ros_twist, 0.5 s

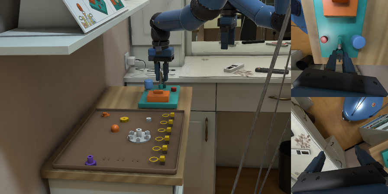R 334 -391 157, 0 0 -100, 0 100 0, 94. L 517 -96 67, -1 0 -100, 98 18 -1, 22. Base. Camera -92 1110 481, 47 -81 -34, -87 -48 -5

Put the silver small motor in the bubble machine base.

right_twist: {linear: {x: 0.000, y: 0.000, z: 0.000}, angular: {x: 0.00, y: 0.00, z: 0.00}}
right_gripper: {position: 0.094}
left_twist: {linear: {x: 0.000, y: 0.000, z: -0.014}, angular: {x: 0.00, y: 0.00, z: 0.00}}
left_gripper: {position: 0.000}
cmd_vel: {linear: {x: 0.000, y: 0.000}, angular: {z: 0.000}}
